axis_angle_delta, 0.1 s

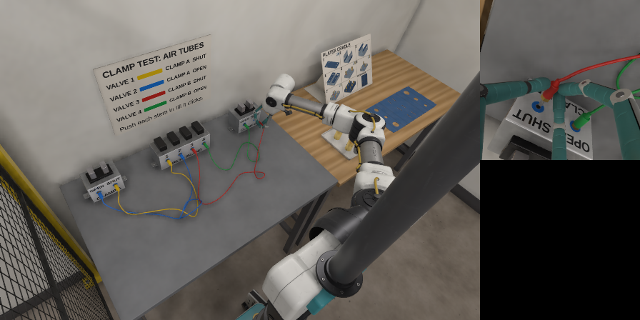R 701 -459 921, 28 1 -96, -4 100 0, 6, tips 0 -19 198, 3 2 199, -5 2 200. Base. Camera -47 306 1955, 47 -42 -78, -58 -81 8

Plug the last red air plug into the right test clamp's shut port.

position: 0.3 -0.1 -0.2; rotation: -0.66 -0.75 -0.04 0.4; gripper: 1.2; thumb: 0.0 0.9 -0.2; index: -1.4 -0.9 -0.7; middle: 1.6 -0.8 -0.7
base: 0.0 0.0 0.0
